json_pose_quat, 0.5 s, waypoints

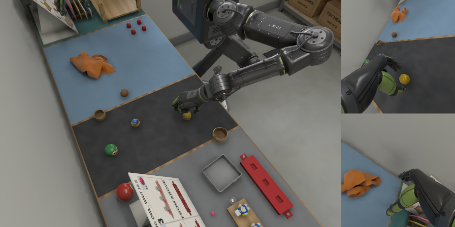R 530 -233 238, 0 0 -100, 100 0 0, 96, tips 15 -12 123, 21 106 124, 4 106 125, -13 107 122, -28 104 102. L 282 360 50, 0 0 -100, -76 65 0, 51, tips 15 -14 124, 24 -80 125, 6 -80 125, -10 -40 66, -21 -39 60. Base. Camera 589 827 851, -25 -50 -83, -89 45 -1
{"right": {"position": [0.530, -0.233, 0.238], "rotation": [0.000, -0.707, -0.707, 0.001], "gripper": 0.096, "thumb": [0.015, -0.012, 0.123], "index": [0.021, 0.106, 0.124], "middle": [0.004, 0.106, 0.125], "ring": [-0.013, 0.107, 0.122], "little": [-0.028, 0.104, 0.102]}, "left": {"position": [0.282, 0.360, 0.050], "rotation": [0.000, 0.418, -0.908, -0.001], "gripper": 0.051, "thumb": [0.015, -0.014, 0.124], "index": [0.024, -0.080, 0.125], "middle": [0.006, -0.080, 0.125], "ring": [-0.010, -0.040, 0.066], "little": [-0.021, -0.039, 0.060]}, "base": [0.000, 0.000, 0.000]}

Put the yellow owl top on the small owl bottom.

{"left": {"position": [0.284, 0.361, 0.031], "gripper": 0.045, "thumb": [0.015, -0.020, 0.124], "index": [0.023, -0.077, 0.125], "middle": [0.006, -0.078, 0.125], "ring": [-0.010, -0.040, 0.065], "little": [-0.021, -0.039, 0.059]}}
